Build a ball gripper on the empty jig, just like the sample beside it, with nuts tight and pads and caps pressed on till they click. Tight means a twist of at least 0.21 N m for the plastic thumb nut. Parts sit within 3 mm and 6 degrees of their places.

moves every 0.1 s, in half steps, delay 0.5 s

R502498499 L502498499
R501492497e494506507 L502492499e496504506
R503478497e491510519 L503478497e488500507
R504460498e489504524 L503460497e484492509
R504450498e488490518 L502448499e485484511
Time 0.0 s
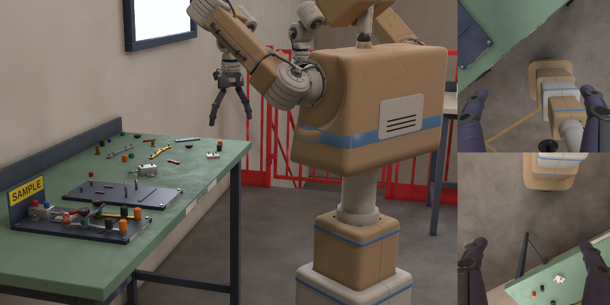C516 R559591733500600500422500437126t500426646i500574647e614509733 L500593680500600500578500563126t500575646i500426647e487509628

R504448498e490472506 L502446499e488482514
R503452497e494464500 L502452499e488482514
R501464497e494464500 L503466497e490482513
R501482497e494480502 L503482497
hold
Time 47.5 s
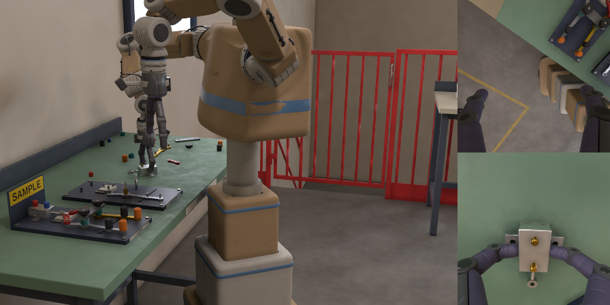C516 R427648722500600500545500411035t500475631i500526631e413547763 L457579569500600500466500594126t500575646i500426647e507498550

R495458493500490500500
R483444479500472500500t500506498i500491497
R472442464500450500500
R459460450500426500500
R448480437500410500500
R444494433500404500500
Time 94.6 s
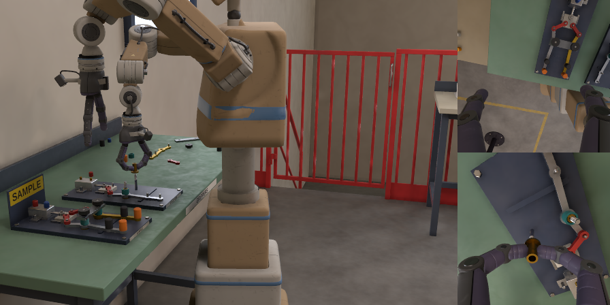C516 R425633672500600500429500429009t500485630i500511630e430538719 L420579577500600500503500600126t500575646i500426647e459498541

R500498506
hold
R502498506
R503498503
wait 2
R502498499
R503498497
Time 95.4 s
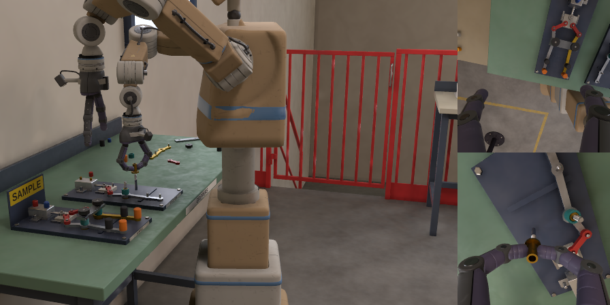C516 R425634673500600500429500430009t500485630i500511630e430538720 L420579577500600500503500600126t500575646i500426647e459498541

hold
hold
R503498501
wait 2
R503500501
R503502501
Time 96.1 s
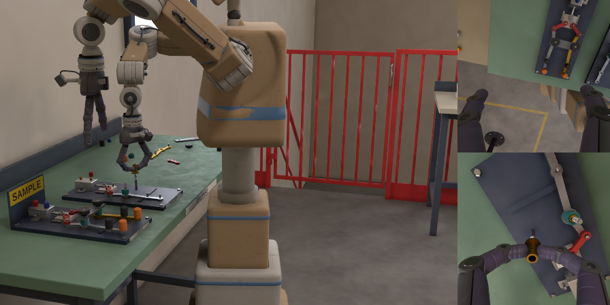C516 R425634672500600500429500430009t500485630i500511630e430538719 L420579577500600500503500600126t500575646i500426647e459498541

R503506503
R503508503
R503510503
R503510501
hold
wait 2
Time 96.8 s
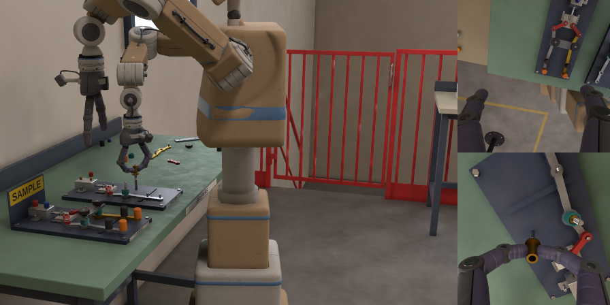C516 R425635672500600500429500430009t500485630i500511630e430539719 L420579577500600500503500600126t500575646i500426647e459498541

R501516502
R501536502
R502544504
R502538504
R501528502
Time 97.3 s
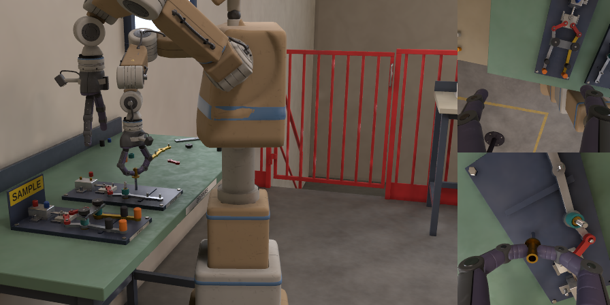C516 R426637672500600500429500429009t500485630i500511630e430541718 L420579577500600500503500600126t500575646i500426647e459498541

R501522502
R502510504
hold
hold
hold
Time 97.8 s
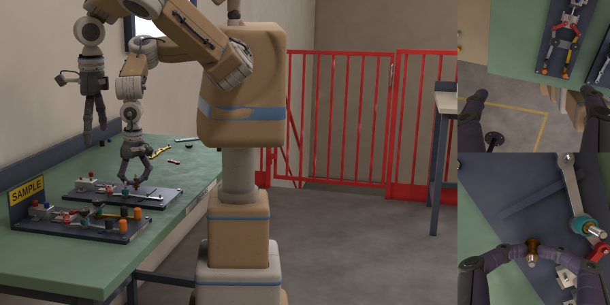C516 R425646672500600500429500430009t500485630i500511630e431548717 L420579577500600500503500600126t500575646i500426647e459498541

Rt500501499i500498499
R503498501t500499500i500499500
R503496501t500498500i500502500
R503492501t500496500i500504500
R503478503t500490500i500513500
R503460503t500492500e497470503
R502442504t500496500i500508500e496458506
R503436507500502500500e496454510
R503454529500508500500
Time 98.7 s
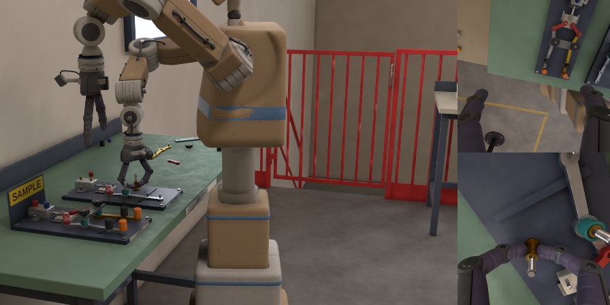C516 R425648672500600500429500430011t500484630i500511630e431549717 L420579577500600500503500600126t500575646i500426647e459498541

R503478555500514500500
R506498586499520498500
R507504614500526500500
R508508629502530499500
R509510635502532499500e527500617
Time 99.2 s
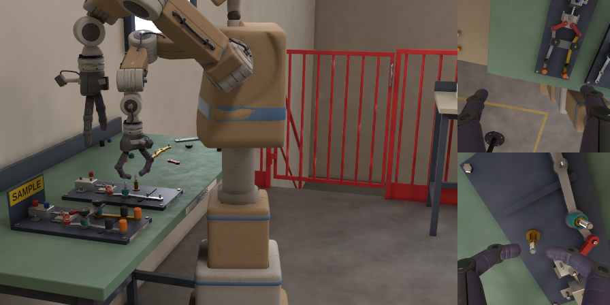C516 R425636673499600500428500430031t500476630i500523630e430539721 L420579577500600500503500600126t500575646i500426647e459498541

R507510631500532500500e540498616
R505510630500532500500e549502612
R506512634500532500500e559502610
R506512634500532500500
R508510633502532499500
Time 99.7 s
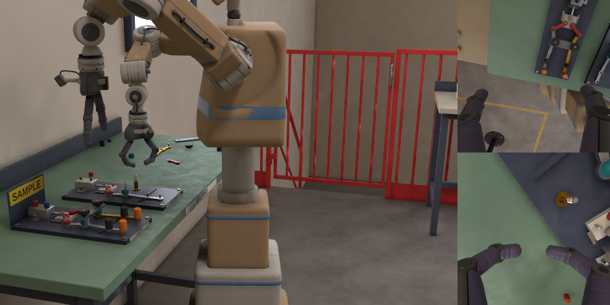C516 R426637699500600500415500447030t500476630i500523630e433540747 L420579578500600500503500600126t500575646i500426647e459498541

R507510631502532499500
R506510634500532500500
R506512634500532500500
R507512631502532499500
R507510631503532501500
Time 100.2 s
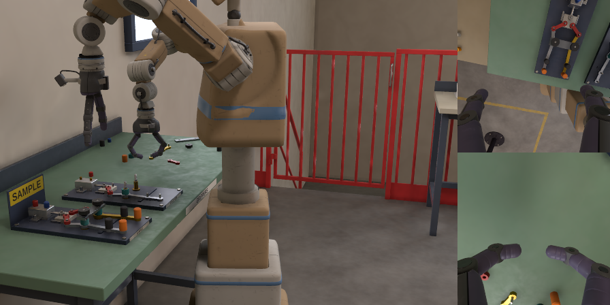C516 R427640729499600499404499471030t500476630i500523630e446540770 L420579578500600500503500600126t500575646i500426647e459498541

R506508619503530501500
R506508608503526501500
R505508580502520499500
R502504547501512502500
R502500521501506502500
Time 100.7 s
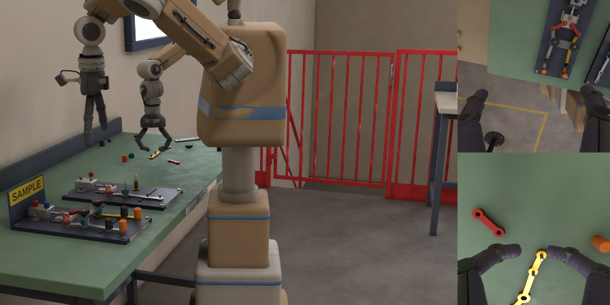C516 R429643767500600499400500501030t500476630i500523630e469542789 L420579578500600500503500600126t500575646i500426647e459498541

hold
hold
R501496497
Rt500506500i500495500
R498502494
